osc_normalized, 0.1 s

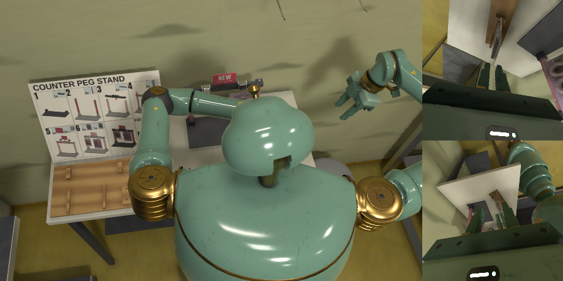R 435 -270 254, -7 37 -93, -98 -19 0, 40. L 394 -84 147, 22 -37 -90, 86 51 0, 13. Base. Camera -277 90 1232, 51 3 -86, 6 -100 0

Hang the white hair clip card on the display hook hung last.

[0.000, 0.000, 0.000, 0.000, 0.000, 0.000, 0.27, 0.003, -0.004, -0.012, 0.000, 0.000, 0.000, 0.76, 0.000, 0.000, 0.000]
